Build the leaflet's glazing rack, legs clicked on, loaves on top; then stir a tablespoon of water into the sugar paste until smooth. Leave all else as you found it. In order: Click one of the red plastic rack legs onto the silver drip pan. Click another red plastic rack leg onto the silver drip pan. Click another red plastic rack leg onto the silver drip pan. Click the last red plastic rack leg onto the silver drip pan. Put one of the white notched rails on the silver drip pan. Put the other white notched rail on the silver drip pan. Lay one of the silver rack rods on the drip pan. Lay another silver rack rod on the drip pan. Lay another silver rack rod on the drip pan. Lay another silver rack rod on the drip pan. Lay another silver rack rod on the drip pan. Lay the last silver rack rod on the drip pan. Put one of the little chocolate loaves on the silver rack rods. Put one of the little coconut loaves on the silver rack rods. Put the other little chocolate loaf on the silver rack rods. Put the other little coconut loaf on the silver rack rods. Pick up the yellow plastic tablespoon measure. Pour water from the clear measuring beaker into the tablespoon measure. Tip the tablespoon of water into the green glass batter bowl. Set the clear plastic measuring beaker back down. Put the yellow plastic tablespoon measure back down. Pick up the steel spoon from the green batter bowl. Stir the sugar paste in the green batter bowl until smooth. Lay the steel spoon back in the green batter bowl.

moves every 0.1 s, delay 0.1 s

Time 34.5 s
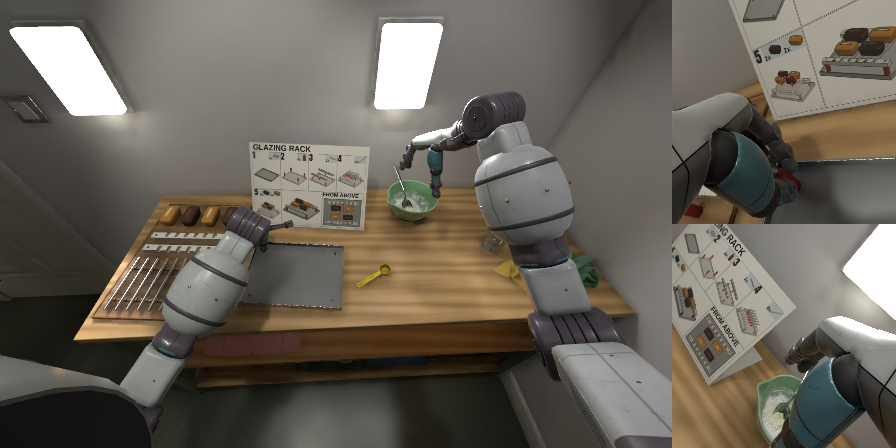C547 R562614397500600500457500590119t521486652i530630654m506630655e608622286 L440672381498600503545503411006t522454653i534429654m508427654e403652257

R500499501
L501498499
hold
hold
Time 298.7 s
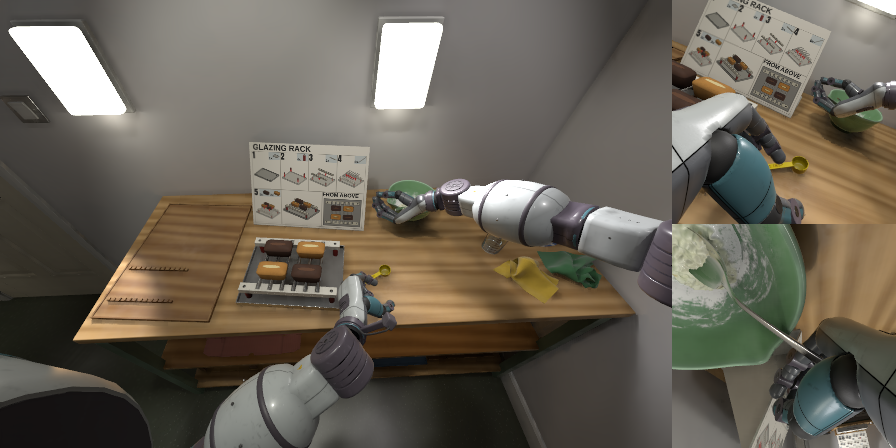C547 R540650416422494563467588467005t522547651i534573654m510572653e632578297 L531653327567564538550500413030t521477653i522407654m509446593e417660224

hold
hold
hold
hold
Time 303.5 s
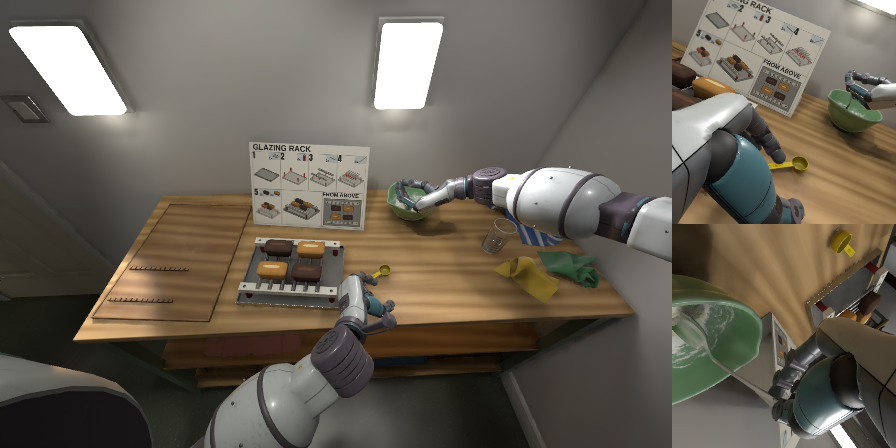C547 R559638418442506581434555448000t522549652i534566654m507565654e641569291 L531653327567564538550500413030t521477653i522407654m509446593e417660225

R511492512494511513500
R513493511494511514500
R514495509495510513500
R510498506497506509500
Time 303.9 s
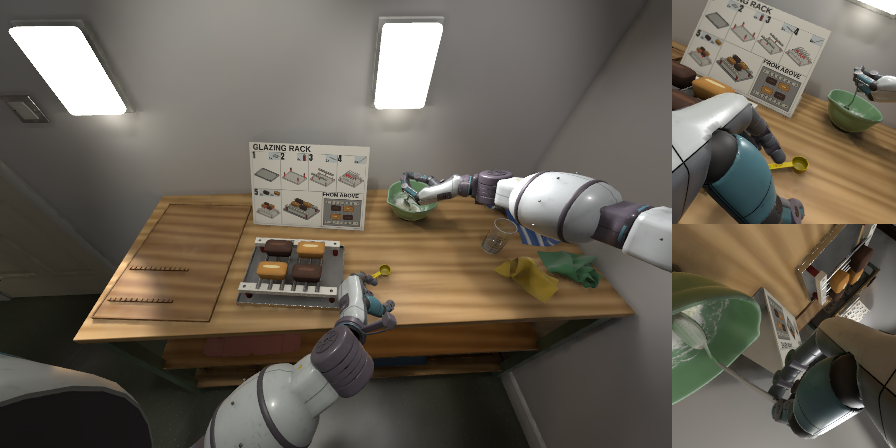C547 R565634424454505588418536455000t522549652i534566654m507565654e641574289 L531653327567564538550500413030t521477653i522407654m509446593e417660225

hold
hold
hold
hold
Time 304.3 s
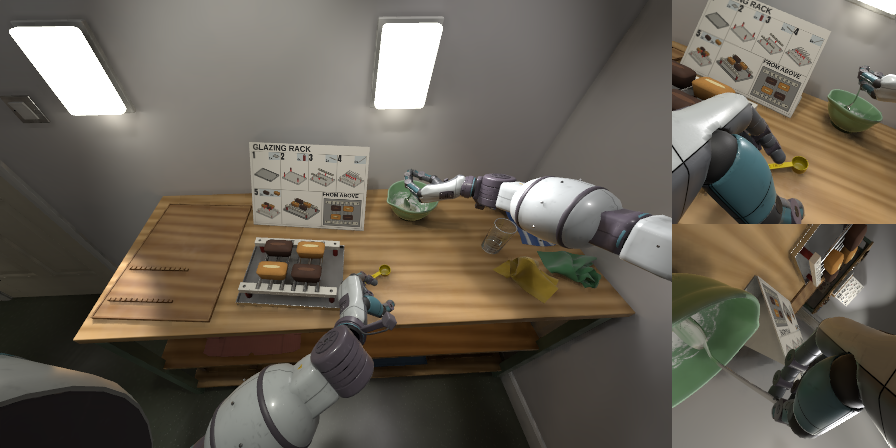C547 R567634426458504591413528458000t522549652i534566654m507565654e641576288 L531653327567564538550500413030t521477653i522407654m509446593e416660225

Rt503531486i495484493
hold
hold
hold
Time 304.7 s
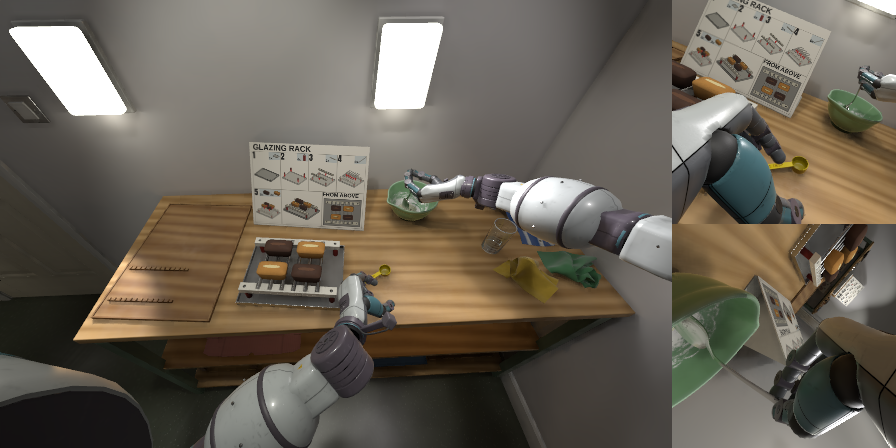C547 R567634426458504591413528458000t522549652i532567654m507564654e641577288 L531653327567564538550500413030t521477653i522407654m509446593e417660225

hold
hold
hold
hold
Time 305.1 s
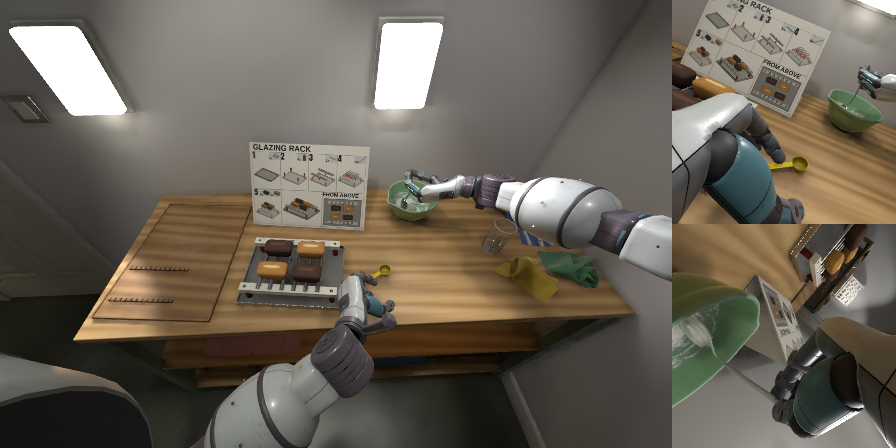C547 R567634426458504591413528458000t522549652i532567654m507564654e641577288 L531653327567564538550500413030t521477653i522407654m509446593e417660225

hold
R503500492t502531486e506495495
R507500485
R514500486
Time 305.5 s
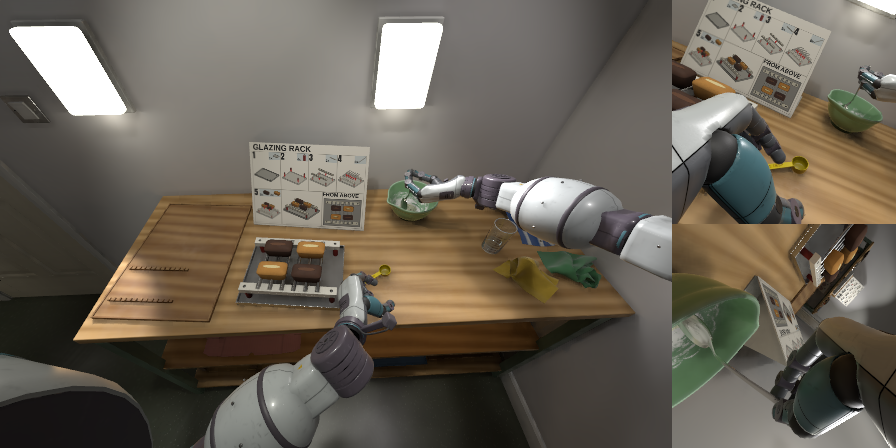C547 R568634423458504591413528459000t521549652i532567654m507564654e644575285 L531653327567564538550500413030t521477653i522407654m509446593e417660224

R517500492
R518500502
R515500510
R508500516
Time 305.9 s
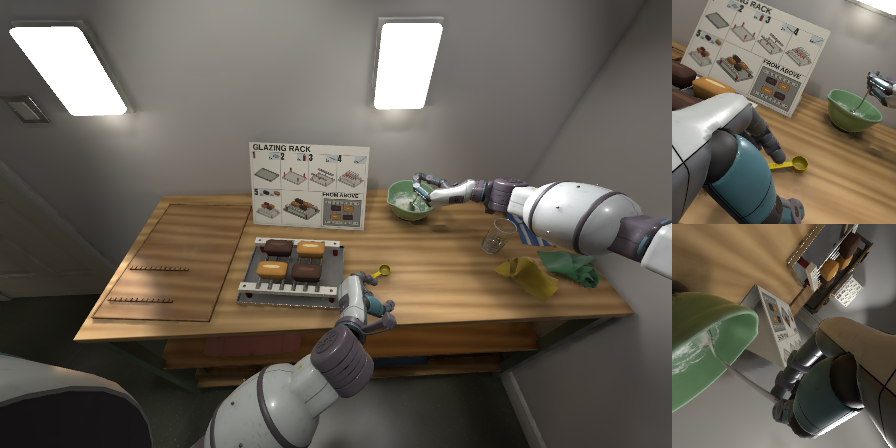C547 R575634422458504591413528459000t521549652i532567654m507564654e644575285 L531653327567564538550500413030t521477653i522407654m509446593e416660225

R501500518
R493500517
R487500513
R483501506
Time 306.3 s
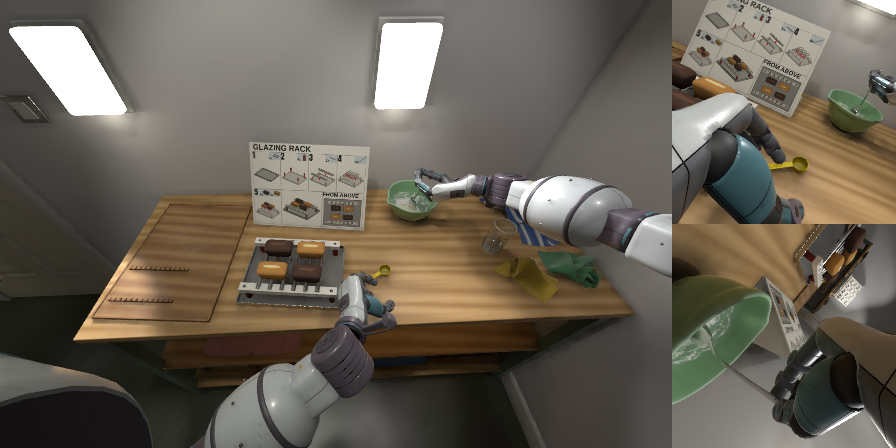C547 R575634429457504590414528458000t521549652i532567654m507564654e639576290 L531653327566564538550500413030t521477653i522407654m509446593e417660225

R482501499
R486501491
R491499485t501531486
R499499483
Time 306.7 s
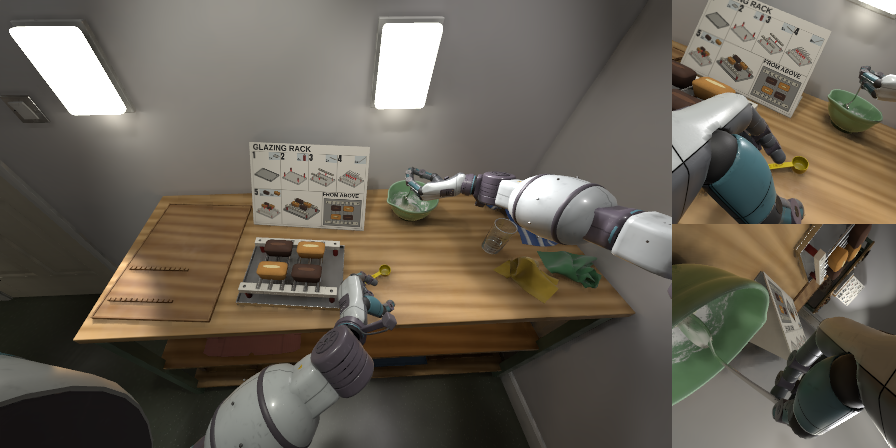C547 R568634428458504591414528458000t521549652i532567654m507564654e639577290 L531653327567564538550500413030t521477653i522407654m509446593e417660224

R504499484
R512500489
R515501494e507496494
R517501502e502496500
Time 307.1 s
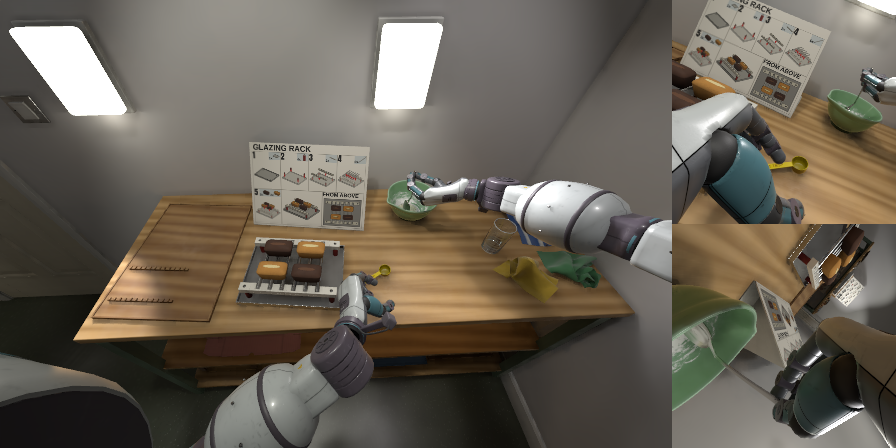C547 R571634422458504591413528459000t521549652i532567654m507564654e645576284 L531653327567564538550500413030t521477653i522407654m509446593e416660225

R516500509
R509498515
R502500517
R493501516
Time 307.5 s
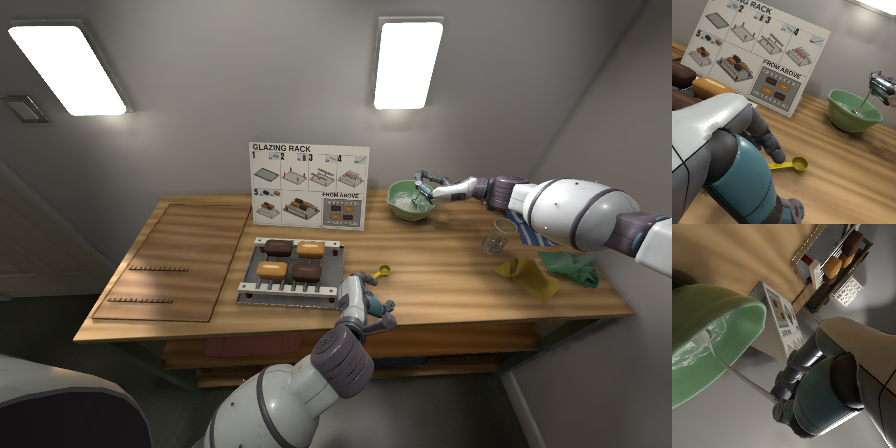C547 R576634425458504591414528458000t521549652i532567654m507564654e643575286 L531653327566564538550500413030t521477653i522407654m509446593e416660225

R487501513
R483500506
R482501498
R485500490
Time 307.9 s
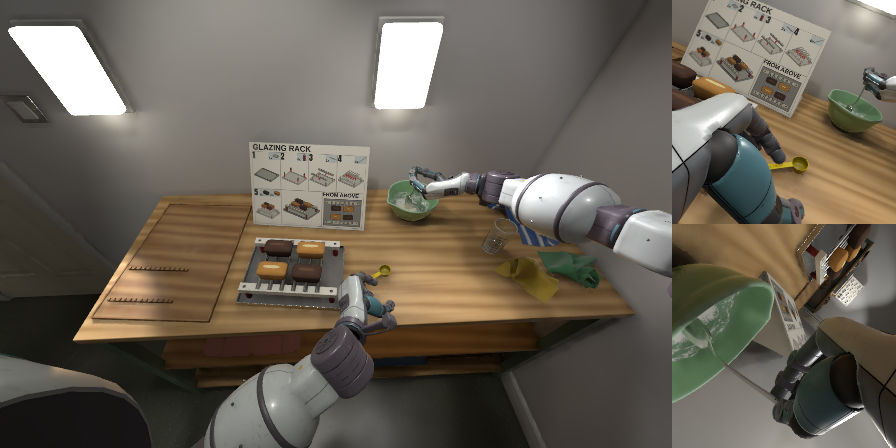C547 R571634430458504590414528458000t521549652i532567654m507564654e638576291 L531653326566564538550500413030t521477653i522407654m509446593e417660224

R491499484t500530486
R500499482
R506500484
R513501488
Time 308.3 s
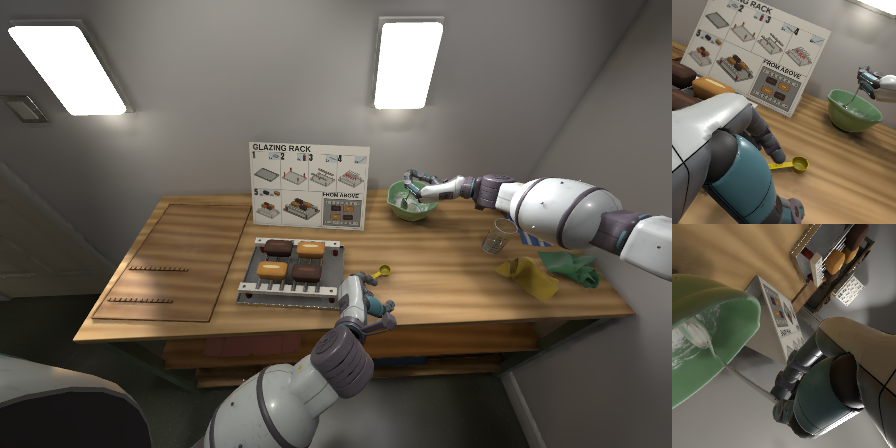C547 R568634424458504591413528459000t521549652i532567654m507564654e643576286 L531653327567564538550500413030t521477653i522407654m509446593e417660225

R517500494
R518500502e501495500
R516501510
R510500516
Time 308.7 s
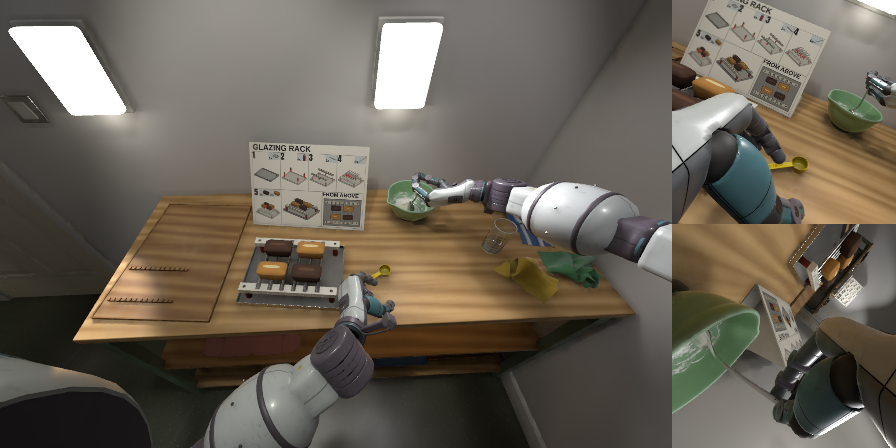C547 R574634422458504591413528459000t521549652i532567654m507564654e644575285 L531653327567564538550500413030t521477653i522407654m509446593e416660225

R504501519
R494499517
R488498513
R484499505
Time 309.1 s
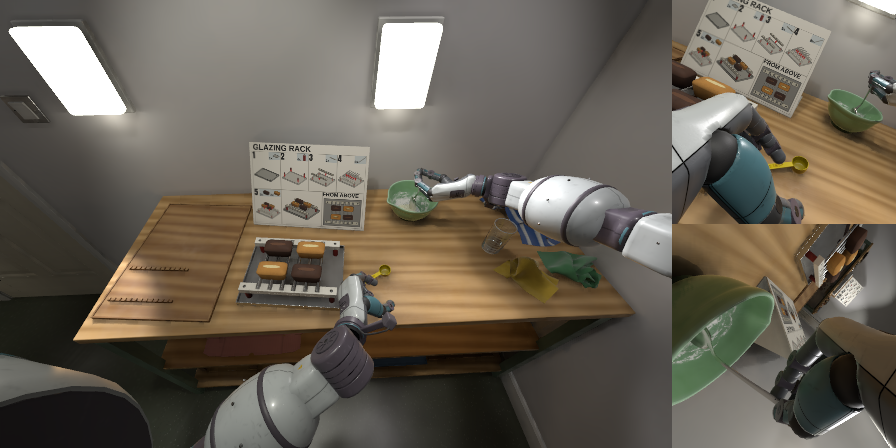C547 R575635429457504590414528458000t521549652i532567654m507564654e639576291 L531653327566564538550500413030t521477653i522407654m509446593e417660224

R483500497
R485500489
R490499484
R498499482
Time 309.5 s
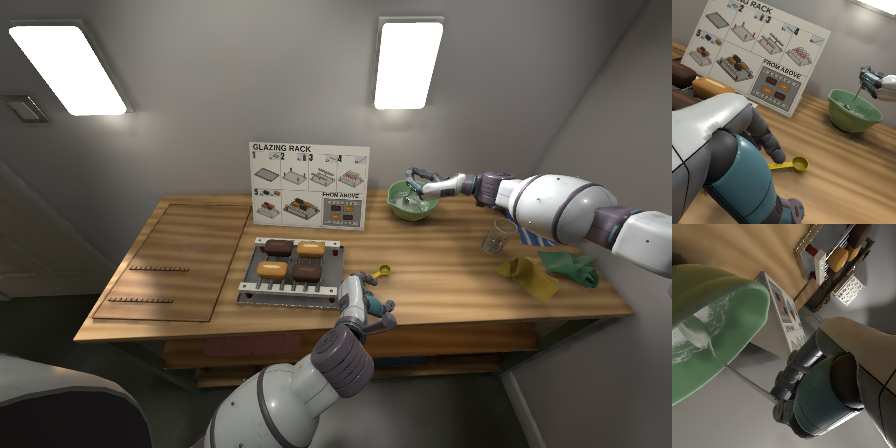C547 R568634427458504591413528459000t521549652i532567654m507564654e641576289 L531653327567564538550500413030t521477653i522407654m509446593e417660224

R504500482
R512500487
R516500493
R517500502
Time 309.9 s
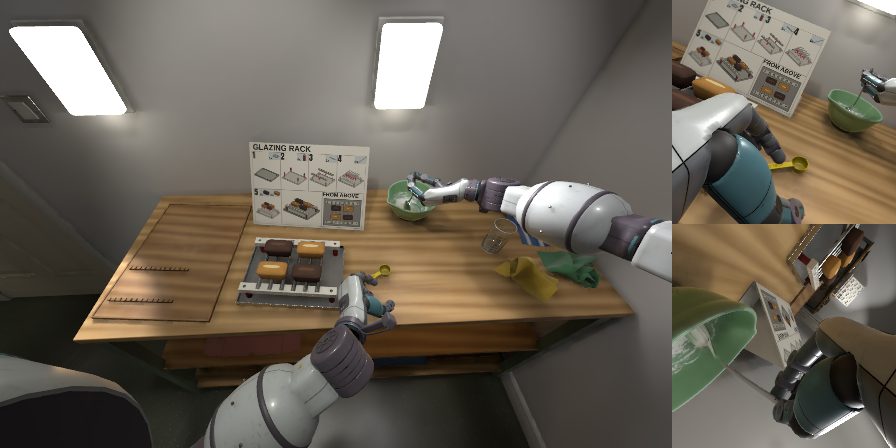C547 R570634422458504591413528459000t521549652i532567654m507564654e644576284 L531653327567564538550500413030t521477653i522407654m509446593e416660225

R514501511
R508500517e490498514
R503500520
R495500518t499530486
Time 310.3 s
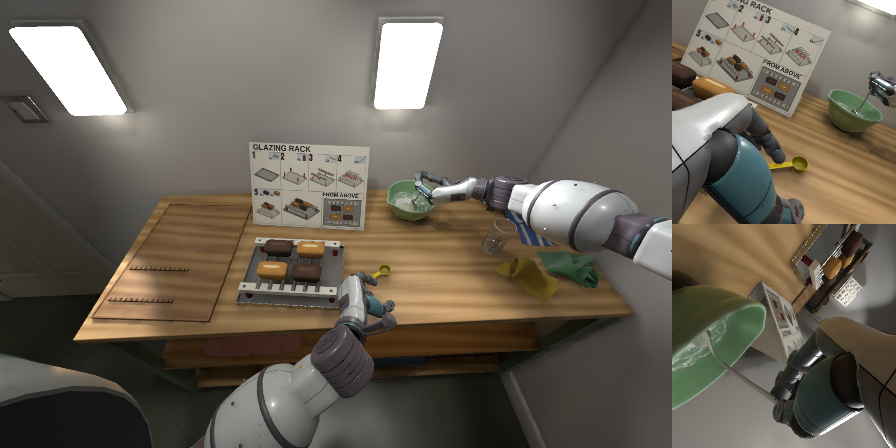C547 R576634426458504590414528458000t520549652i532567654m507564654e641575288 L531653327566564538550500413030t521477653i522407654m509446593e417660224

R488500513
R483501505
R482501497
R485501489
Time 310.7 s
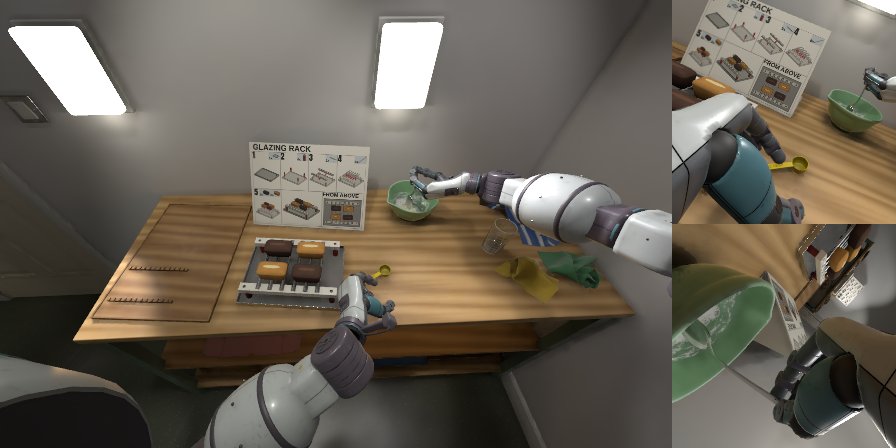C547 R572634430458504590414528458000t520549652i532567654m507565654e638576291 L531653326566564538550500413030t521477653i522407654m509446593e417660224

R490500485
R495499489
hold
hold
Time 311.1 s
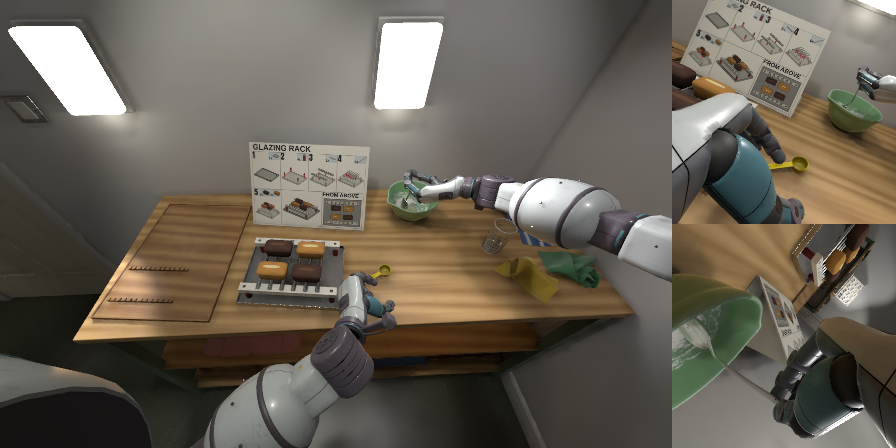C547 R567634425458504591413528459000t520549652i532567654m507565654e641577288 L531653327567564538550500413030t521477653i522407654m509446593e416660225

hold
hold
hold
hold
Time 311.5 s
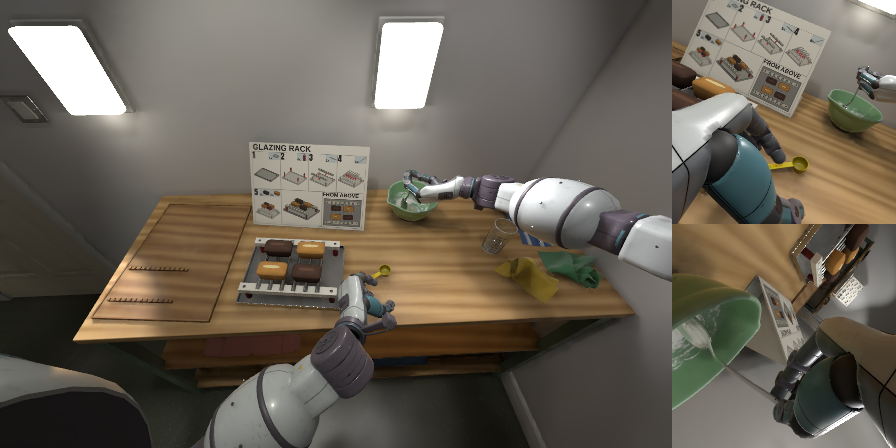C547 R567635425458504591413528458000t520549652i532567654m507565654e641577288 L531653326567564538550500413030t521477653i522407654m509446593e417660224

hold
hold
hold
hold
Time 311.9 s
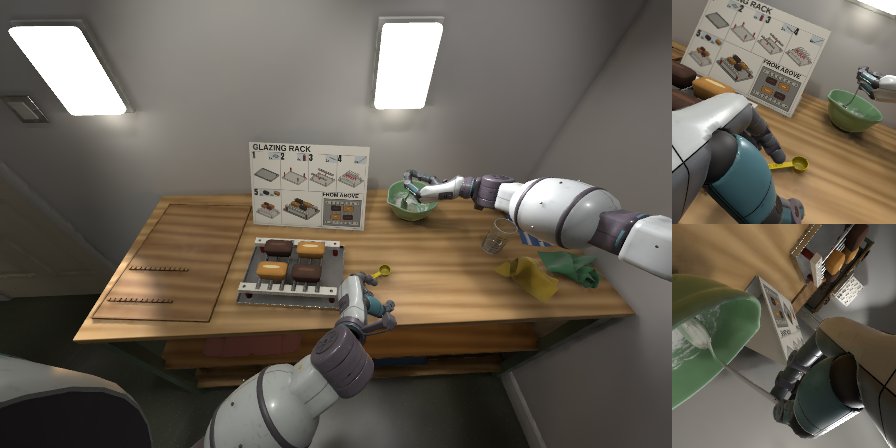C547 R567635425458504591413528458000t520549652i532567654m507565654e641577288 L531653327567564538550500413030t521477653i522407654m509446593e417660224

hold
hold
hold
R504500493
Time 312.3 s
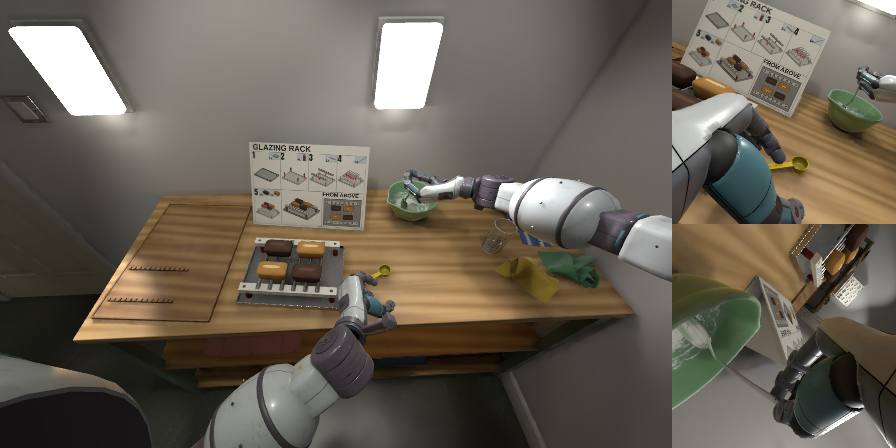C547 R567634425458504591413528458000t520549652i532567654m507565654e641577288 L531653327567564538550500413030t521477653i522407654m509446593e417660224

R508499487
R514499487
R516498492
R518500501
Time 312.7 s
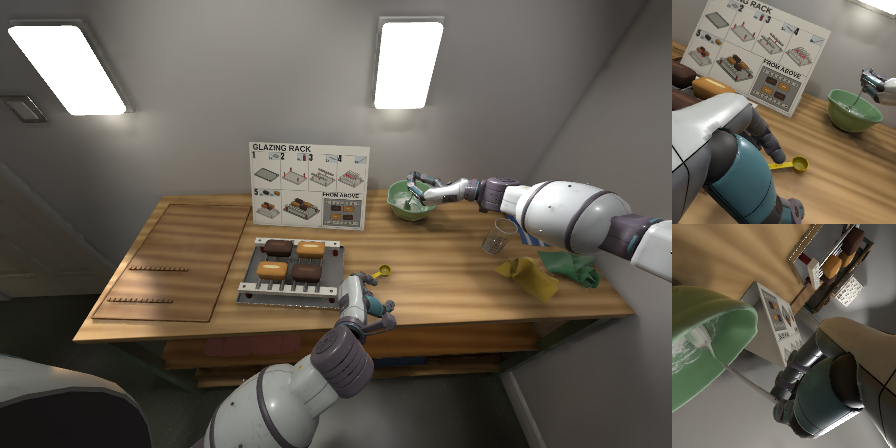C547 R571634421458504591413528459000t520549652i532567654m507565654e645576284 L531653327567564538550500413030t521477653i522407654m509446593e416660225

R515500509
R508500516
R501500519e487498516
R493500518
